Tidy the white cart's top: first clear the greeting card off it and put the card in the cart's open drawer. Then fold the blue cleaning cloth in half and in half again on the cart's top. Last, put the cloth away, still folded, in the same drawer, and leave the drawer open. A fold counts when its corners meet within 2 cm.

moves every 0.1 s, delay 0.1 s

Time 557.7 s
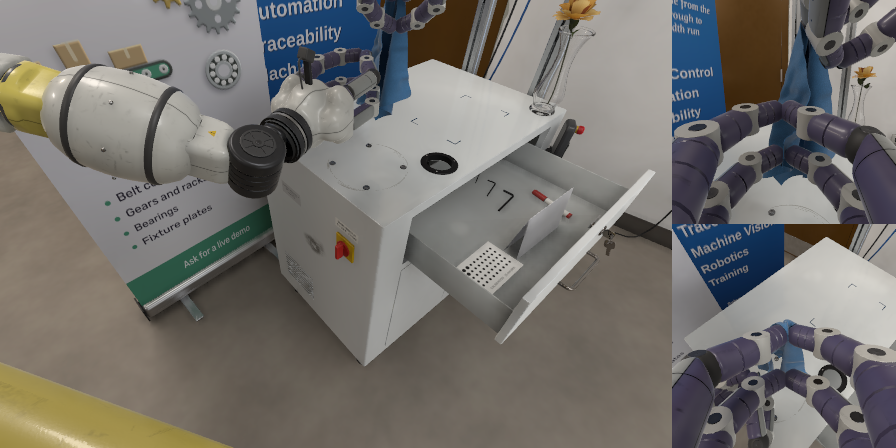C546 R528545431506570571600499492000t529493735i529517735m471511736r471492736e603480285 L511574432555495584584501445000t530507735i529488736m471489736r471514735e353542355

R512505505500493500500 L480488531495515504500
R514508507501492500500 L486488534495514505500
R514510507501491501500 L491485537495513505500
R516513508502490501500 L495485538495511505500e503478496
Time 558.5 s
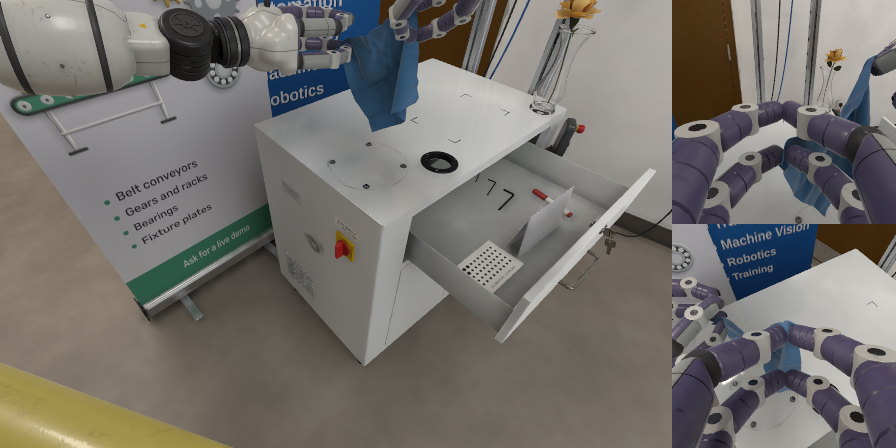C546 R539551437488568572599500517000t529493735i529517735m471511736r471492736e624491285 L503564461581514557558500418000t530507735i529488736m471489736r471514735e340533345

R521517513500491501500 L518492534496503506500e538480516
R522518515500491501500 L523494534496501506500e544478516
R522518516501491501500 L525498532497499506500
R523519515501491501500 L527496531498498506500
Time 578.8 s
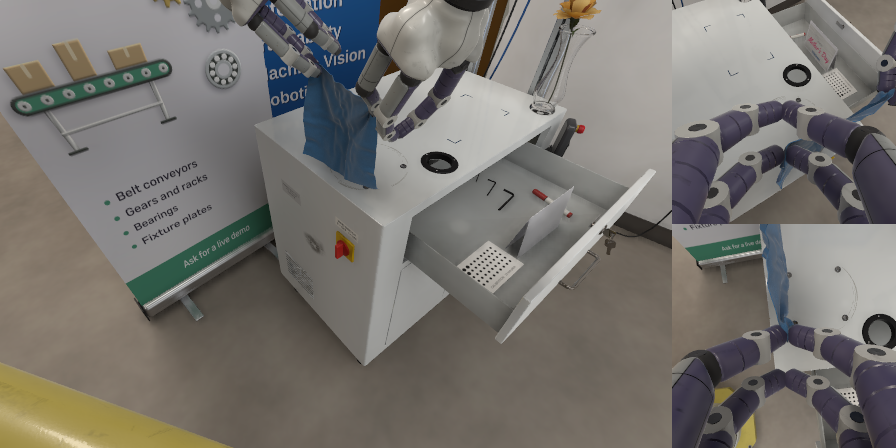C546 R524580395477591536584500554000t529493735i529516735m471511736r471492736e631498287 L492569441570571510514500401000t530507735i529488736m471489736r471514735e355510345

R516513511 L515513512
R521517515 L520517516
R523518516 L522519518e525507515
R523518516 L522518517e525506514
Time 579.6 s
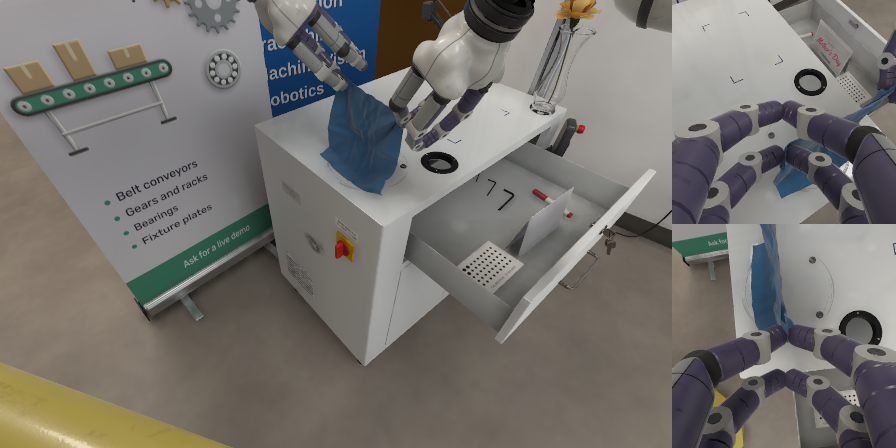C546 R541594407477591535584500554000t529493735i529516735m471511736r471492736e638509289 L509583454570571508513499401000t530507735i529488736m471489736r471514735e373517356

R521519516e507513502 L520520517
R521519517e507514502 L521521517
R521519517e506514503 L521521517
R521519516e506514502 L521520517
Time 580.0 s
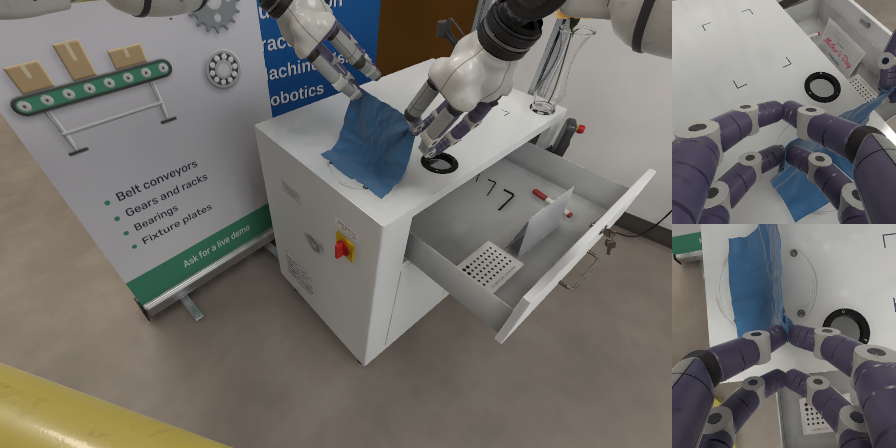C546 R550602414477591535584500555000t529493735i529516735m471511736r471492736e641515291 L518592461570571508513499401000t530507735i529488736m471489736r471514735e384523361

R522520516 L521520517
R522521517 L521521518
R520520516 L520521517
R517519513 L517520514
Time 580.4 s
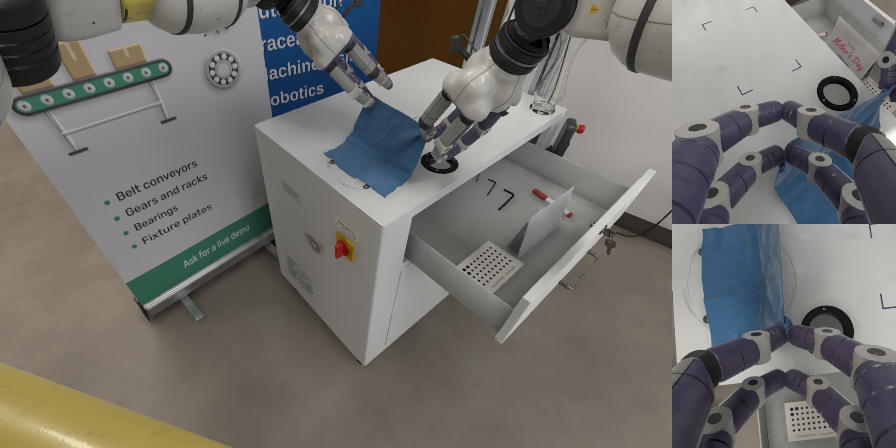C546 R560611421477591534584501555000t529493735i529516735m471511736r471492736e643522293 L527601468570571508513499401000t530507735i529488736m471489736r471514735e398531365

R508517506 L508519507
R498516499 L498518499
R487514491 L487517491
R482512486 L482515486e469494496
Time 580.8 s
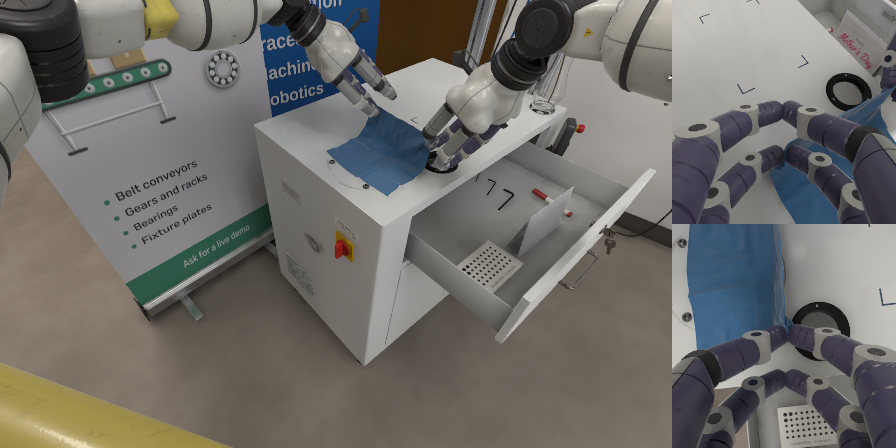C546 R562618422477591535584501554000t529493735i529516735m471511736r471492736e644528294 L529609470570571509513499401000t530507735i529488736m471489736r471514735e403537367

R481512484 L481515485
R483512485e498496500 L482515485
R487510489e497497501 L485512489
R491506493e498499501 L490507493
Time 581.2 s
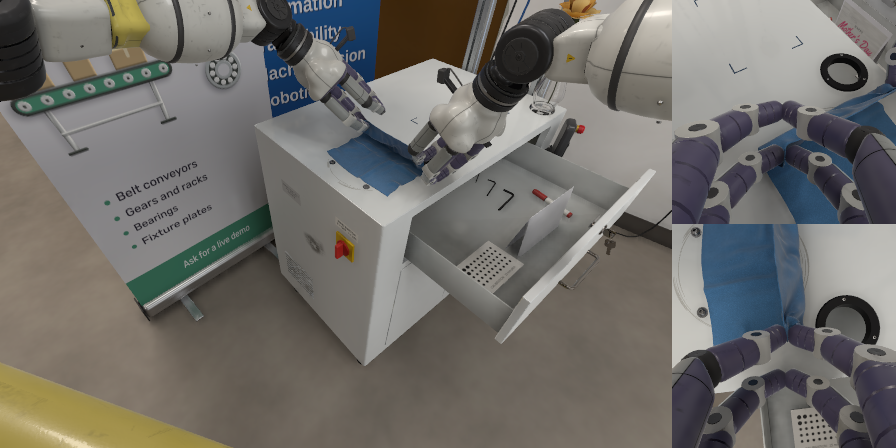C546 R554624416478591536584499554000t529493735i529516735m471511736r471492736e643526294 L521616464570571511514501401000t530507735i529488736m471489736r471514735e390536366

R496502496e499500501 L495503496
hold
hold
hold
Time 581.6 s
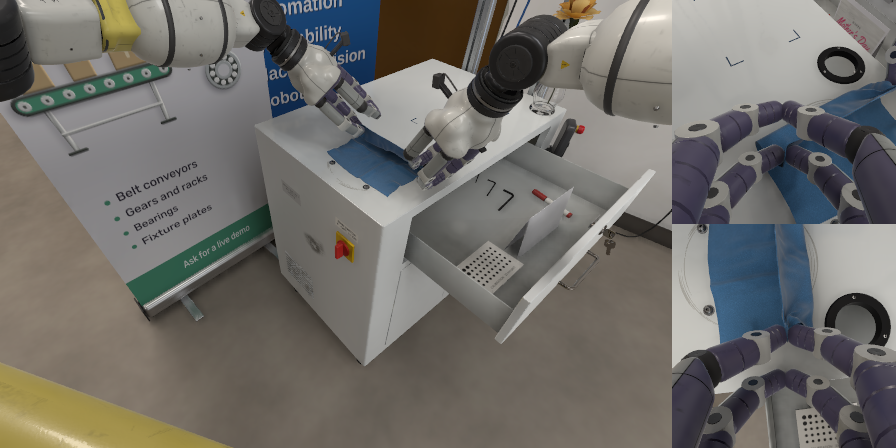C546 R552625415478591536584499554000t529493735i529516735m471511736r471492736e643526294 L519618463570571510514500401000t530507735i529488736m471489736r471514735e386536365

hold
hold
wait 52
R499500500
R497501499499500499500 L497502498500501500500
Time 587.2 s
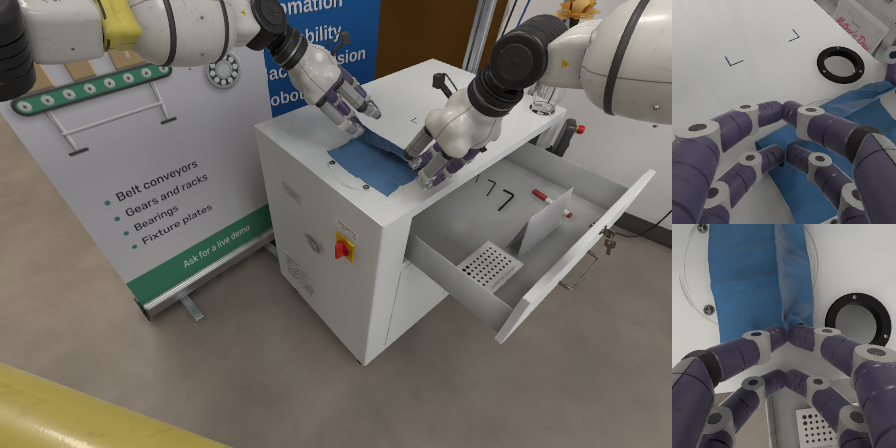C546 R552625415477591535584500554000t529493735i529516735m471511736r471492736e643526294 L520617463570571510514500401000t530507735i529488736m471489736r471514735e387536365

R495502498497500498500 L494504496500502501500
R492503498495499497500 L489507494500502502500
R490504497494499496500 L487508492499503503500
R487505495493499495500 L485509491499504503500
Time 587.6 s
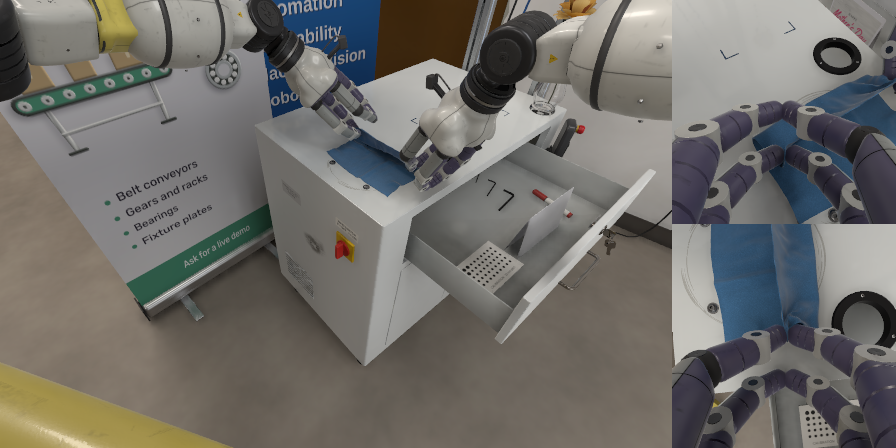C546 R550626414480593530583500555000t529493735i529516735m471511736r471492736e639526296 L516620461569572508511500401000t530507735i529488736m471489736r471514735e385536365

R488505495494499495500 L485509492500504503500
R488505496494499495500 L487509493500504502500
R490504496495499496500 L490507493499503502500
R491504497496499497500 L491507494499503502500
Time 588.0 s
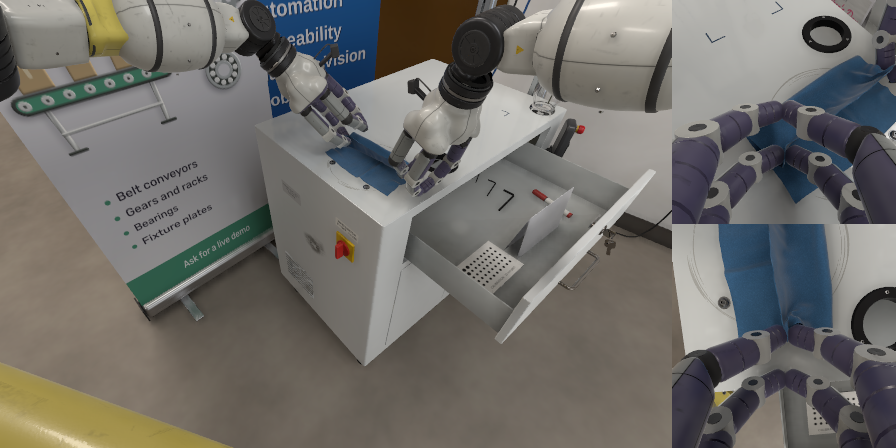C546 R545628412485597521583500556000t530493735i529516735m471511736r471492736e630526301 L510623457567574504506501400000t530507735i529488736m471489736r471514735e381537364

R492504497496499497500 L492506495499503502500
R494503498497500497500 L494505497499503502500e498508500
R495502499498500498500 L495504498500502502500e497509501
hold
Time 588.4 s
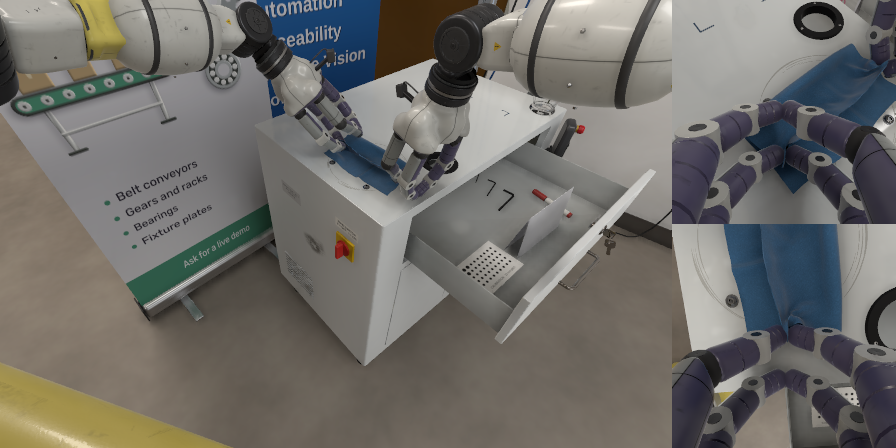C546 R542630410489598516582500557000t530493735i529516735m471511736r471492736e623527304 L507626455565576501502500400000t530507735i529488736m471489736r471514735e380539364

hold
L501500500
hold
hold
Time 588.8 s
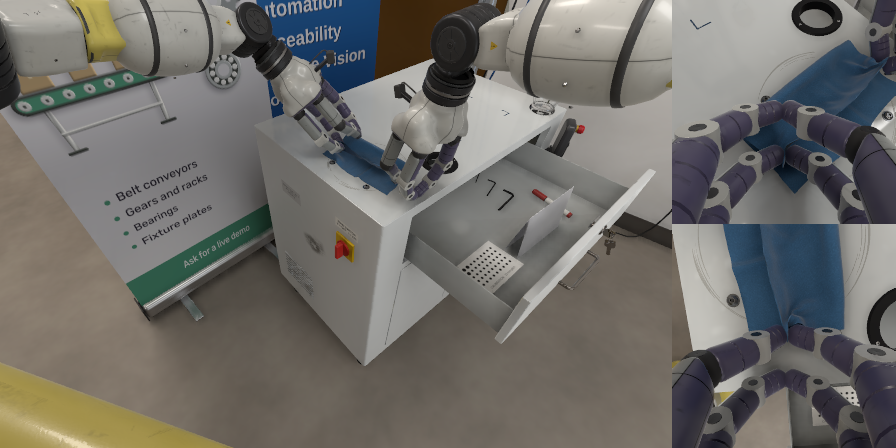C546 R542630410489598516582500557000t530493735i529516735m471511736r471492736e622527305 L507626455564577501501500400000t530507735i529488736m471489736r471514735e379540364

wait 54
R499500500 L499499500
R499499499 L499498500
R498499498 L498497499
R498499498 L497497498
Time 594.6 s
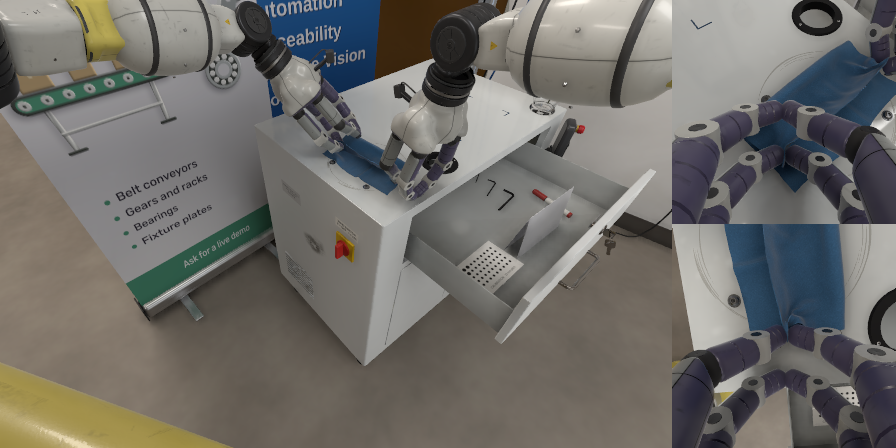C546 R542630410489598516582500557000t530493735i529516735m471511736r471492736e622527304 L506626455564577501501500400000t530507735i529488736m471489736r471514735e379540364

R497500497 L495498498
R497501497 L495500498
R497501497 L496500499
R498501498 L497500499
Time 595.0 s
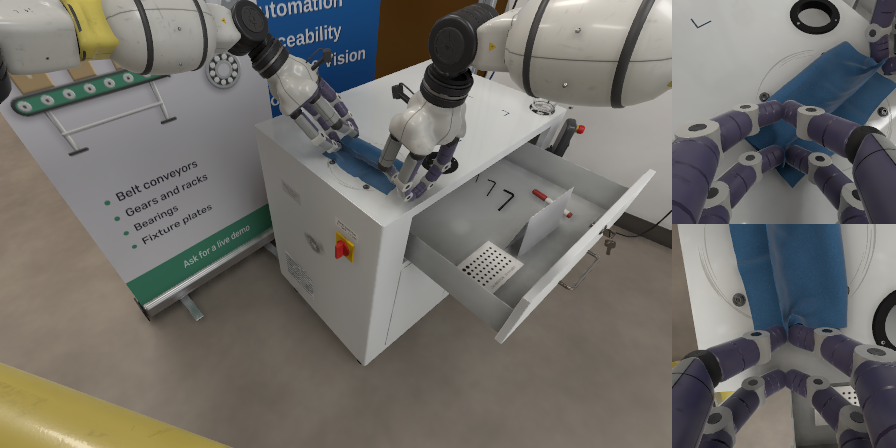C546 R541630409489598516582500557000t530493735i529516735m471511736r471492736e622527304 L505625454564577501501500400000t530507735i529488736m471489736r471514735e377539364

hold
hold
hold
hold
hold
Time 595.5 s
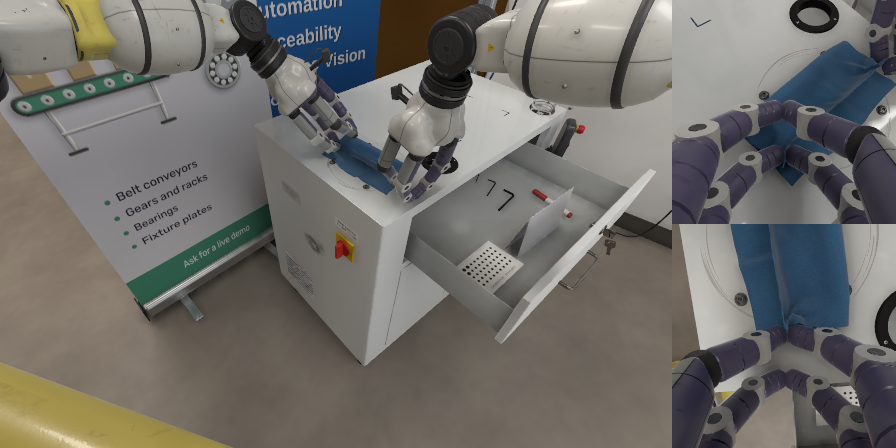C546 R540630408489598516582500557000t530493735i529516735m471511736r471492736e622527304 L504625454564577501501500400000t530507735i529488736m471489736r471514735e376539363

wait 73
Rt500509494i500483492m500484491r500516491 Lt500490494i500517491m500517491r500483492
Rt500494498i500497497m500500496r500499496 Lt500506497i500500496m500499496r500500496
Rt500483500i500509500m500514499r500484499 Lt500517500i500485499m500484499r500513499
Rt500481501i500513501m500516501r500481501 Lt500513499i500482500m500481500r500517500
Ri500513502r500485502 Lt500515501m500483502r500516502
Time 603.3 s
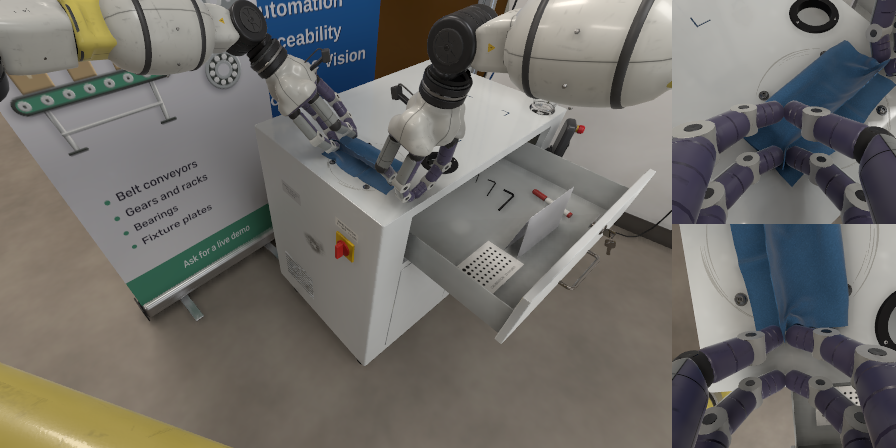C546 R540630408489598516582500557005t530485734i529516733m471514733r471488733e622527304 L504625454564577501501500400004t530514734i529485733m471486733r471516733e376539363

Rt500495500i500506500 Lm500493501r500507501
Ri500501500m500502500 Lr500501500
hold
hold
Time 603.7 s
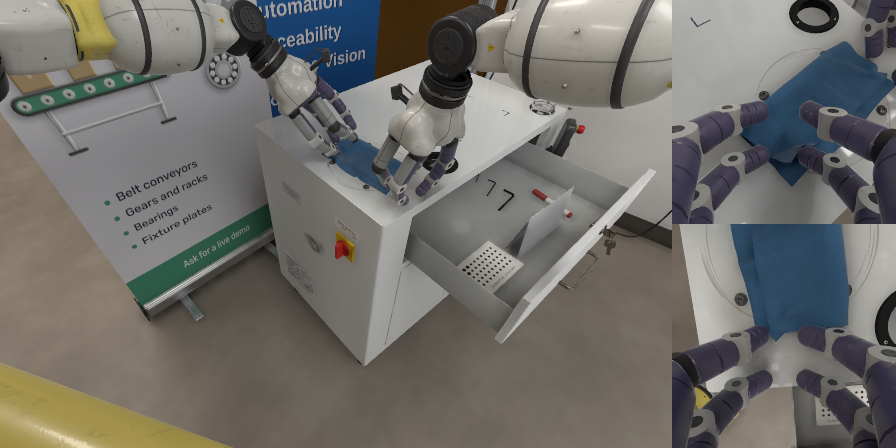C546 R540630408489598516582500557030t530472735i529528735m471528735r471473735e622527304 L504625454564577501501500400034t530529735i529470734m471470735r471530734e376539363

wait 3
R500500499 L498500500
R501500497 L495500500
R502500494 L490500500
R503500491 L487501499
R504500489 L484501499
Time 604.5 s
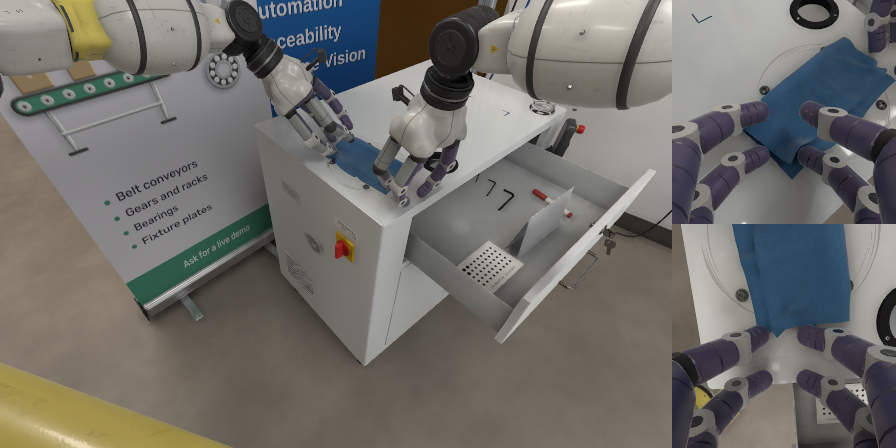C546 R541630406489598516582500557030t530472735i529528735m471528735r471473735e623526304 L501625454564577501501500400034t530529735i529470734m471470735r471530734e375539363

R505500489 L482500500
R504498488e507491494 L482497500
R504495488e507490494 L484495498e490495495
R506487488 L486489497
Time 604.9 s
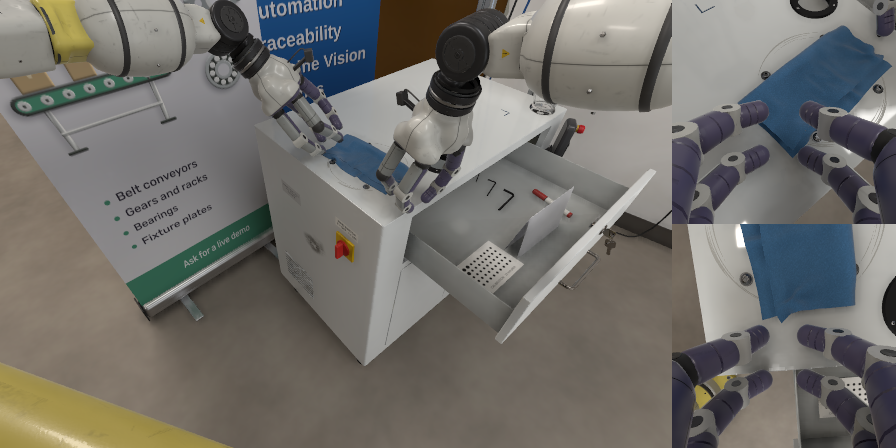C546 R542629401489598516582500557030t530472735i529528735m471528735r471473735e627523301 L494625453564577501501501400034t530529735i529470734m471470735r471530734e369539361

R508481487499501500500 L489482496
R512477486500504500500 L493480494499498502500
R517477486501508500500 L497482492498496503500
R523479485502513500500 L502486490498495504500
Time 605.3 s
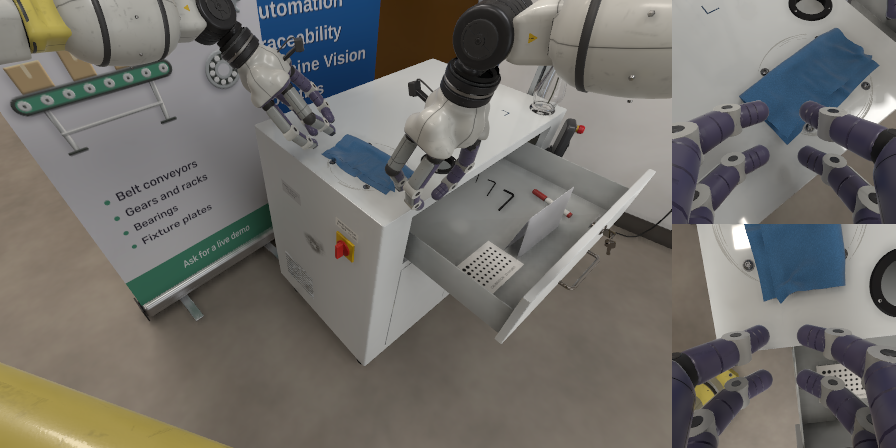C546 R547621395490598518585499553030t530472735i529528735m471528735r471473735e633517296 L489618451563577502504500400034t530529735i529470734m471470735r471530734e364535358

R527482485502516501500 L504492489498494505500
R528482484503517501500e519475475 L505494487498493505500
R529482485503517500500 L506493487498492505500
R527481484503517500500 L505492487498492505500
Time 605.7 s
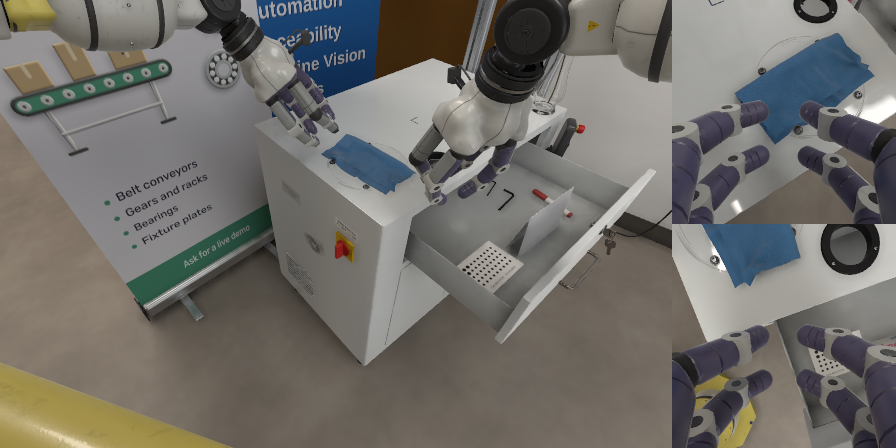C546 R558613389494596526595497531030t530472735i529528735m471528735r471473735e642507286 L491614447558581507515498401034t530529735i529470734m471470735r471530734e363526356

R529482485503518500500 L505493487498492506500e506482496
R529484485502518500500 L507494484497492507500e507485497
R528486485502517499500 L508496482496490508500e510485498
R528487485503517499500 L510496480496488509500e513483498
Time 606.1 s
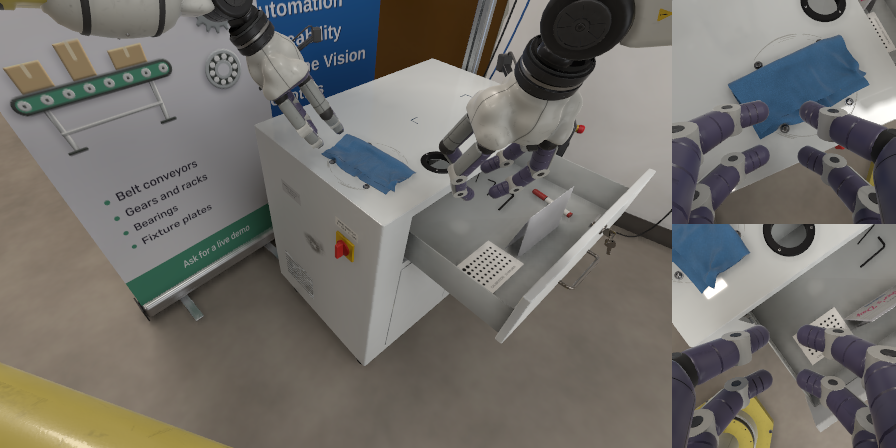C546 R571605383501595533600497504030t530472735i529528735m471528735r471473735e649497274 L493611440550586512528496404034t530529735i529470734m471470735r471530734e365518353

R528487484503517500500 L511497478496487509500e516482498
R528487485503518500500 L511497477497486510500e520481499
R528488485503518499500 L511498477496486510500e523484501
R526489486502517499500 L510498478496486509500e526482500
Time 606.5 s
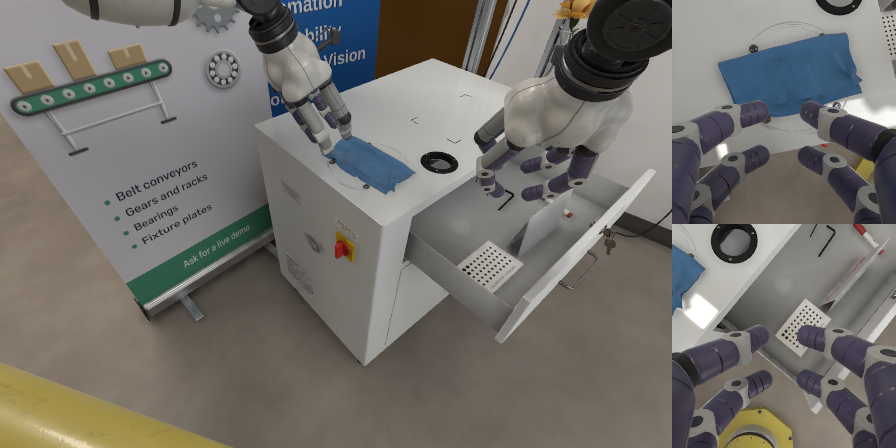C546 R583600376510592537597499477030t530472735i529528735m471528735r471473735e653489264 L496610431535592516549497413034t530529735i529470734m471470735r471530734e370510352

R525490487502516499500 L510499480496488509500
R520492490502513499500 L508499484497491508500
R513494494501508499500 L505499490498494505500e516494501
R505498497500504499500 L502500495499497503500e506502503
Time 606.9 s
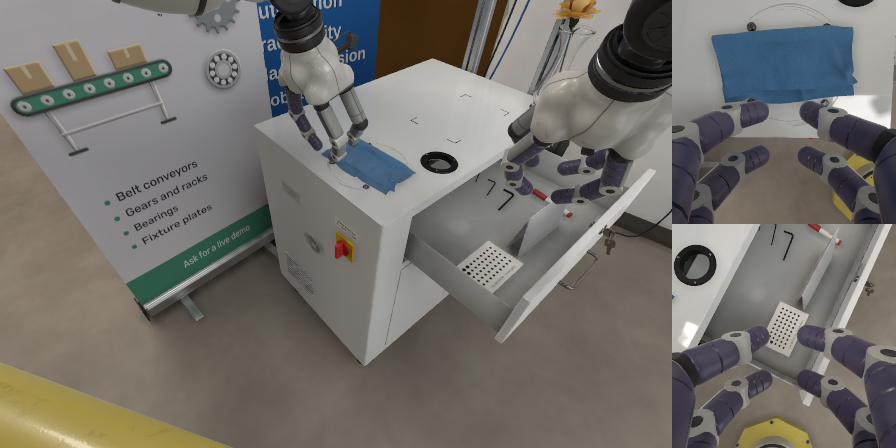C546 R593595371517591539590501457030t530472735i529528735m471528735r471473735e654484256 L499610424521596517563500422034t530529735i529470734m471470735r471530734e381502351

R501500499 Le503503502
R501500500
hold
L500500500
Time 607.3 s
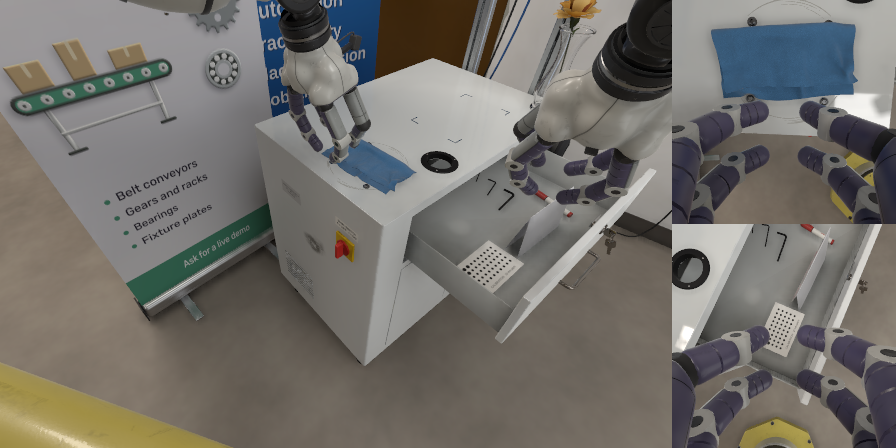C546 R594595370519591538589500455030t530472735i529528735m471528735r471473735e655483255 L499610423519597517565501424034t530529735i529470734m471470735r471530734e383502352

hold
L501501500499500500500t500510500i500491500m500491500r500509500
L503501502t500522500i500479500m500479500r500521500
L507503504498499502500t500521500i500479501m500479500r500521501
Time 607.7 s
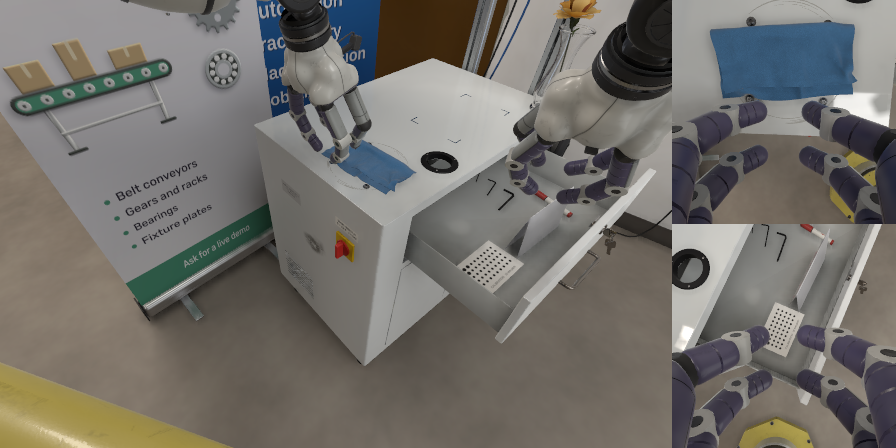C546 R594595370519591538589500455030t530472735i529528735m471528735r471473735e654483255 L500610423520597516564500424045t530536735i529465734m471465735r471535734e383503352

L513505506497499503500i500486500r500514500
L519506510497499504500
L522508512496499505500
L524509513496498506500
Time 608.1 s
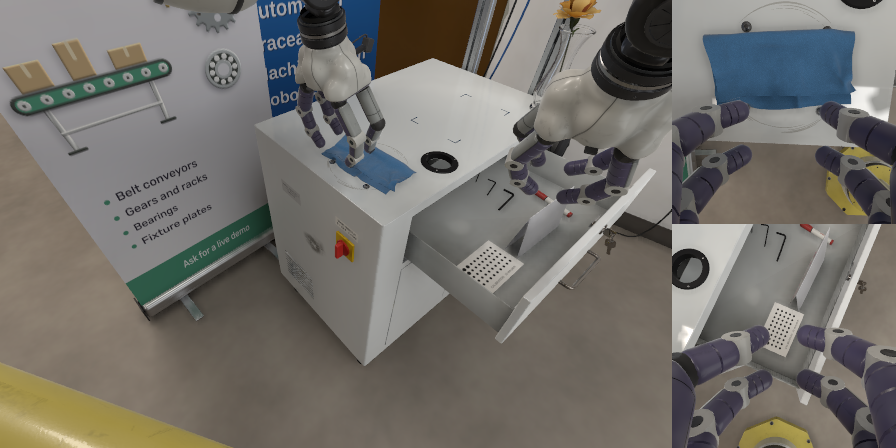C546 R594595370519591538589500455030t530472735i529528735m471528735r471473735e654483256 L506612426515598512565499424080t530553735i529447735m471447735r471553734e392505355

L525509513496498506500
L525509513496499506500
L524509513497499506500e552514505
L522510512497498506500e549514502
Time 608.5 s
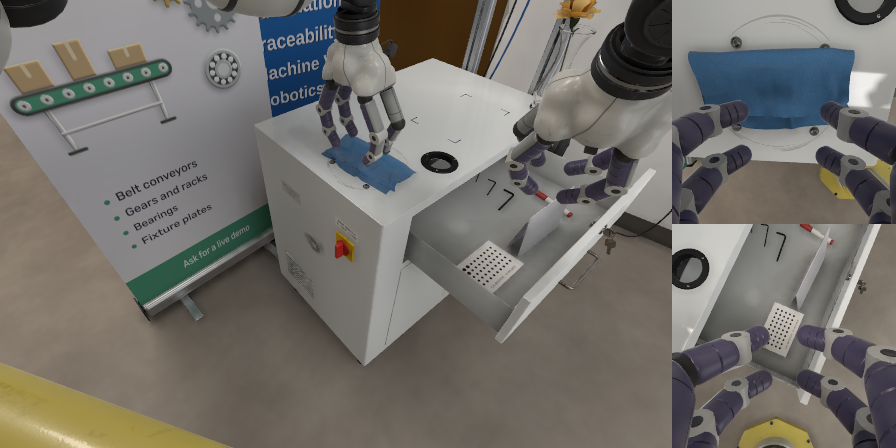C546 R594595370519591538589500455030t530472735i529528735m471528735r471473735e654483256 L516616431506600503567498426080t530553735i529447734m471447735r471553734e413512359

R500500500 L520510510498498505500
L516511509500499503500
L511511507
L508510506502500501500
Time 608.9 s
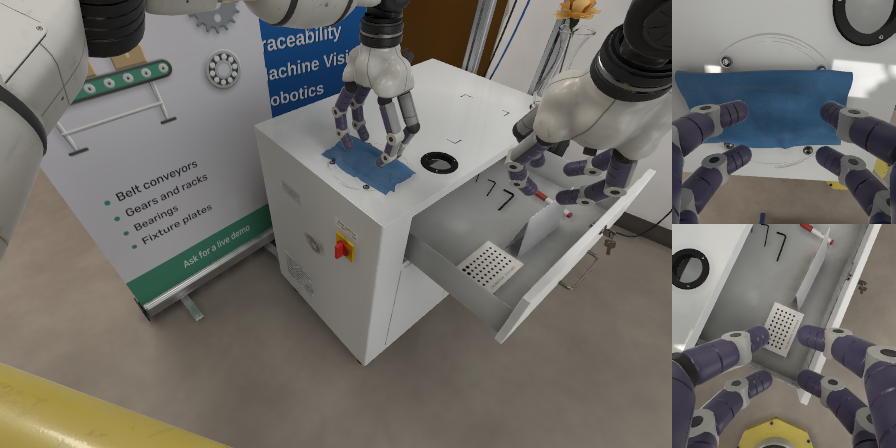C546 R594595370519591538589500455030t530472735i529528735m471528735r471473735e654483256 L523621434500600499568499427080t530553735i529447734m471447735r471553734e432520361

L507508505
L506507504
L504505502
L502503501
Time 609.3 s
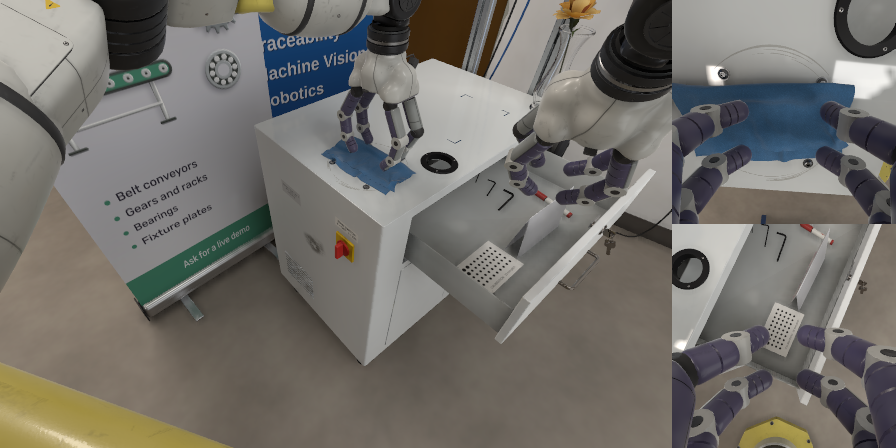C546 R594595370519591538589500455030t530472735i529528735m471528735r471473735e654483256 L526624436500600499568500427080t530553735i529447734m471447735r471553734e437524361

hold
hold
hold
L500503500
L500507500
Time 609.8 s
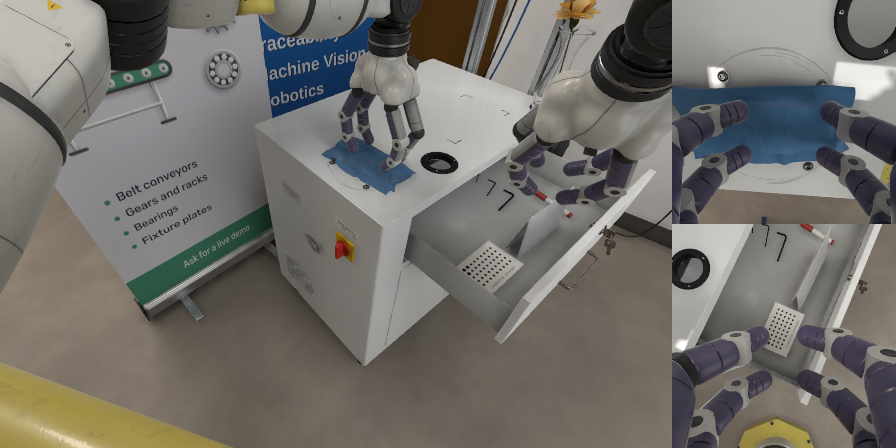C546 R594595370519591538589500455030t530472735i529528735m471528735r471473735e654483256 L526625437500600500568500427080t530553735i529447734m471447735r471553734e438524361

L500511500
L500512500
L500511500
L500508500
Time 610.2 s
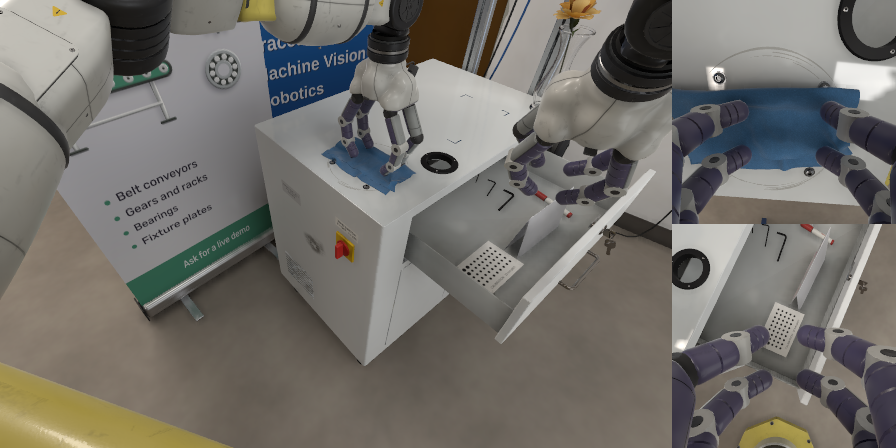C546 R594595370519591538589500455030t530472735i529528735m471528735r471473735e654483256 L526629437500600500568500427080t530553735i529447734m471447735r471553734e438526361

L500505500
L500503500
L499502499
hold
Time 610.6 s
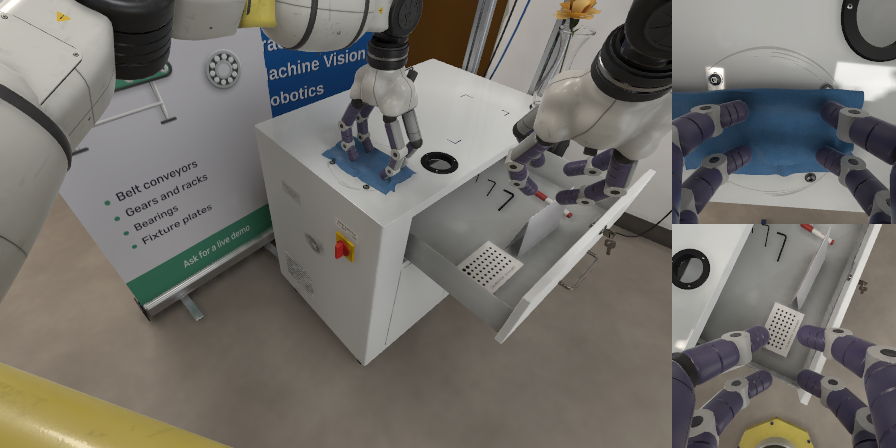C546 R594595370519591538589500455030t530472735i529528735m471528735r471473735e654483256 L526631437500600500568500427080t530553735i529447734m471447735r471553734e437527362

L497500498
L496499497
L496499497
L496500497
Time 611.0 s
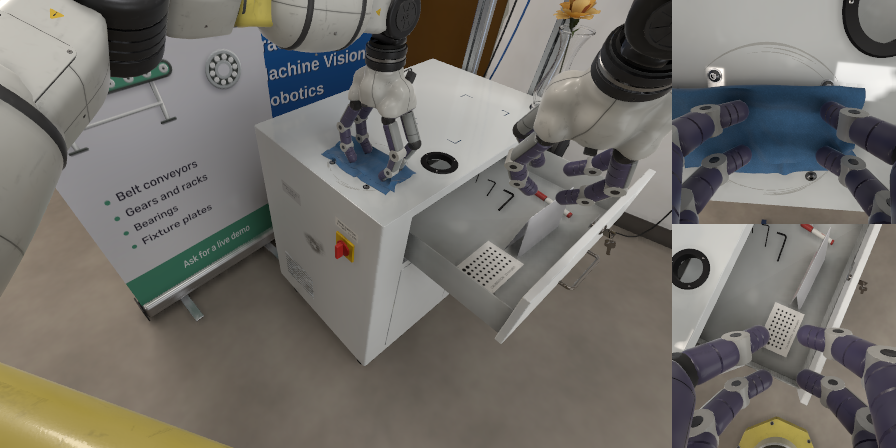C546 R594595370519591538589500455030t530472735i529528735m471528735r471473735e654483256 L525631436500600500568500427080t530553735i529447734m471447735r471553734e436527362

L497500498
L498500499
hold
hold
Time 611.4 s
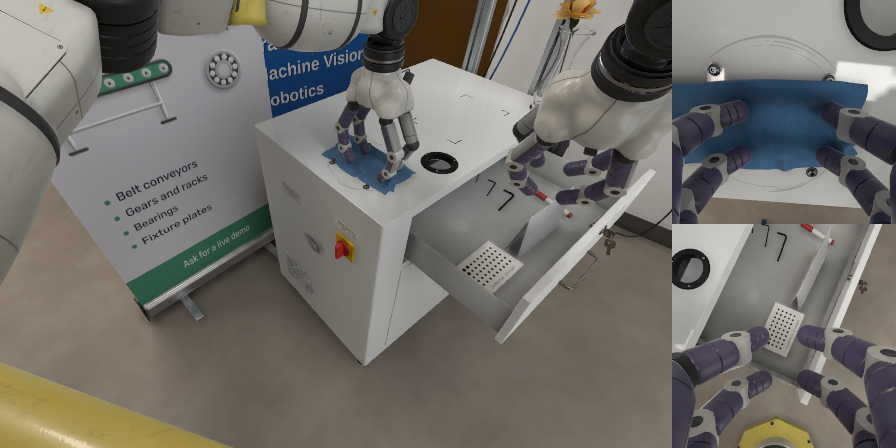C546 R594595370519591538589500455030t530472735i529528735m471528735r471473735e655483256 L524631435500600500568500427080t530553735i529447734m471447735r471553734e434526362

hold
L500501500
hold
L499501499
L498501498
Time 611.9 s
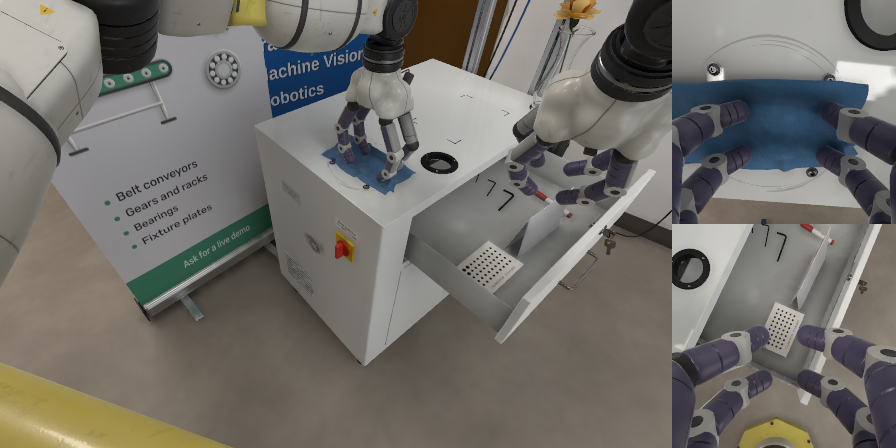C546 R594595370519591538589500455030t530472735i529528735m471528735r471473735e654483256 L524632435500600500568500427080t530553735i529447734m471447735r471553734e434526362

L497501498
L497500498
L497500498
L498501498m500500499
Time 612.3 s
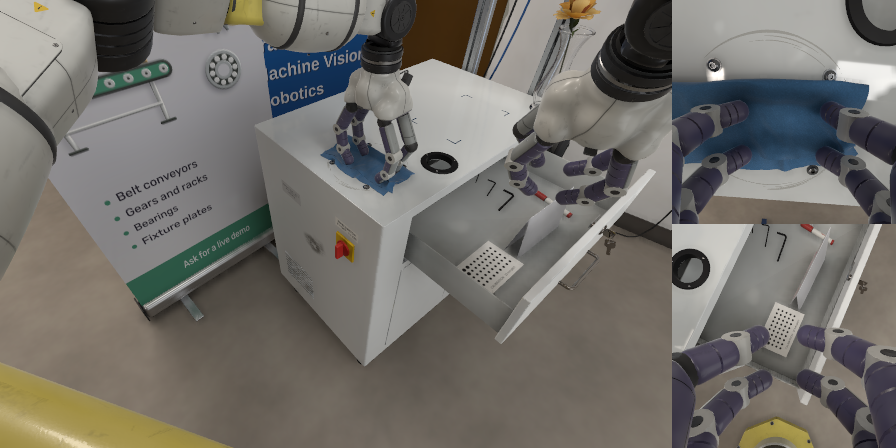C546 R594595370519591538589500455030t530472735i529528735m471528735r471473735e654483256 L523632434500600500568500427080t530553735i529447734m471447735r471553734e432525362

hold
Lr500500501
hold
Lm500500501
